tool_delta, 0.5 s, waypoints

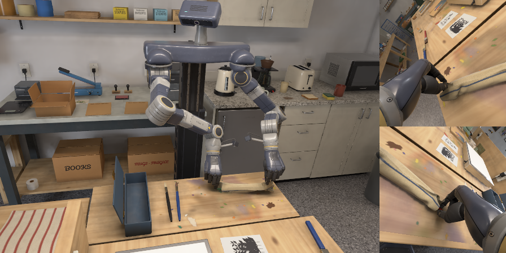R 151 760 971, 0 100 0, 2 0 -100, 0, tips 15 37 124, 16 57 126, 7 43 68, -10 40 60, -21 40 54. L 372 707 940, 0 100 0, -11 0 99, 0, tips 14 -39 125, 17 -52 126, 6 -45 63, -10 -43 56, -22 -42 51. Base. Camera 777, 2 44 90, 100 -5 0

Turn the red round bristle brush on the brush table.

R477500497t501510497i502490496m500500496r500501497l500502497 L500500500t503485495i502514495m500500501r500500500l501501501 B500500500
